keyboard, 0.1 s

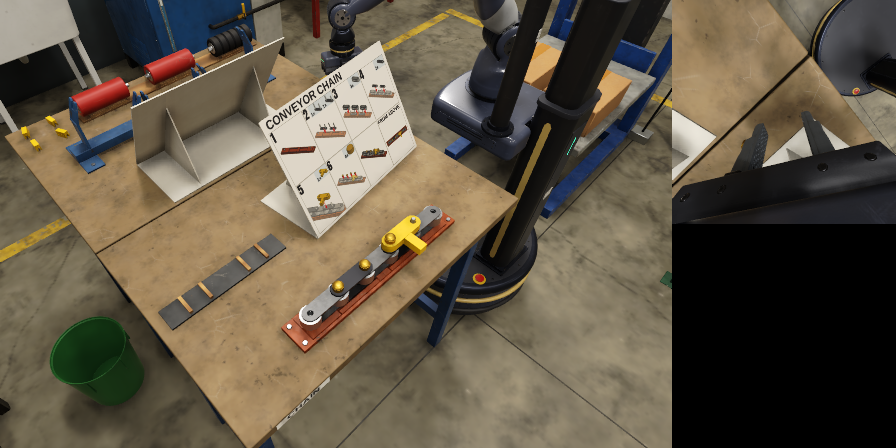R 20 783 1143, 4 99 -10, 95 0 30, 46. Base. Camera 858, 0 77 64, 100 0 0

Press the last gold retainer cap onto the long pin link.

> a12 f5 s16 e2
